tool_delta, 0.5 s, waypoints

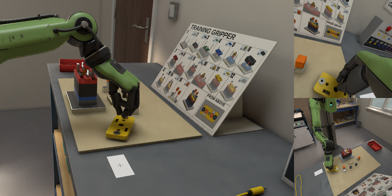R -37 274 611, 1 100 7, 98 0 -18, 0, tips 15 39 124, 24 53 126, 6 53 126, -10 40 66. Base. Camera 340, 3 36 93, 100 -9 0

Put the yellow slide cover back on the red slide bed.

R500500500500500500573t500463500i500538500m500538500r500500500
